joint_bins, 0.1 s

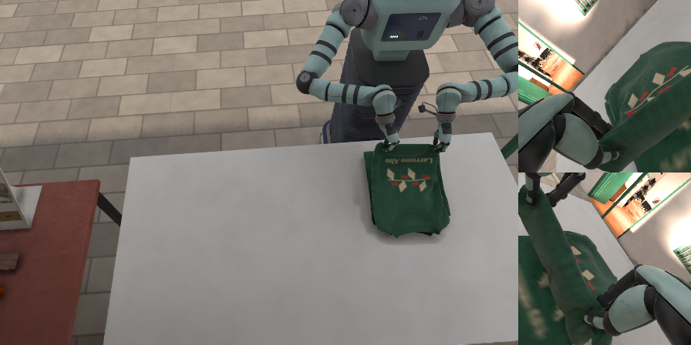R joints 52 44 -48 112 63 -90 73, 508 -101 171, 7 0 -100, 94 34 6, 0, tips 19 26 105, 18 41 105, 3 36 104. L joints 70 41 -68 108 68 -104 119, 514 77 171, 6 0 -100, -99 -10 -6, 3, tips 8 -24 104, 17 -38 104, 4 -41 106. Torso joints 295. Base. Camera 1244 -539 1284, -50 -3 -87, -1 100 -4

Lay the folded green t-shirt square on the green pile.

124 128 127 131 121 130 129 0 128 128 128 128 128 128 128 128 128 126 129 127 131 125 127 131 0 128 128 128 128 128 128 128 128 128 128 128 128 128
